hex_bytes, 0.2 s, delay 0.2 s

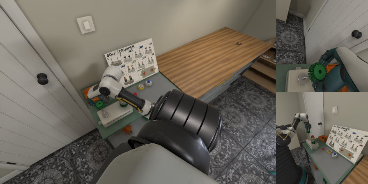R -216 548 344, 0 100 0, -100 0 -1, 49, tips 16 14 124, 24 78 125, 6 78 126, -10 43 55, -22 42 50. Base. Head -57 52. Camera 750, 0 79 61, 100 0 0

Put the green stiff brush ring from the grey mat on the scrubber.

80A7FE81A800800800A447F4800808800800800800800800800800800800800800800800800800800
